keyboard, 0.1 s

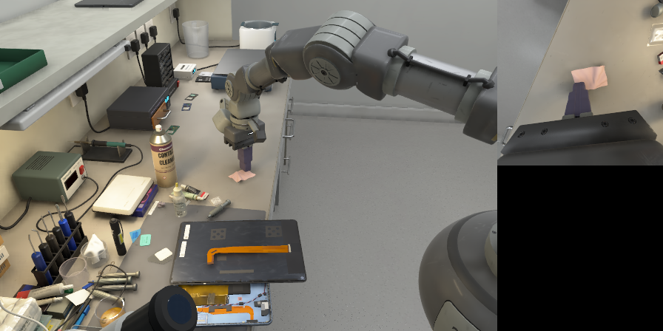R -18 580 867, 0 100 0, -82 0 -58, 0. Camera 1348, -1 56 83, 100 1 0

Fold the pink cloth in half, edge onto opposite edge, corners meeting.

> r5 s6 k1
